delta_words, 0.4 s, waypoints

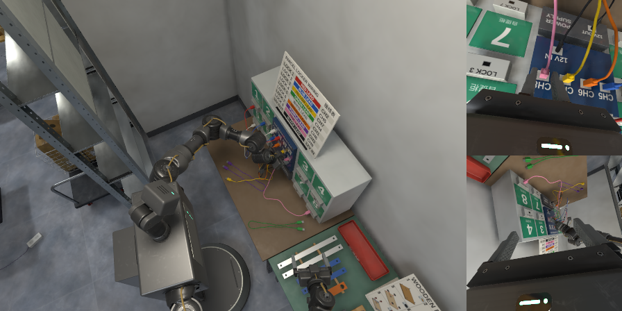R 181 1244 222, -3 57 82, -100 0 -4, 110. L 138 1387 750, 59 76 28, -42 -1 91, 28. Base. Camera 1643, -9 86 49, 100 10 0

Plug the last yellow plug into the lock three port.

R right 0 L left 21 up 22 near 10 cw 1 B500500500
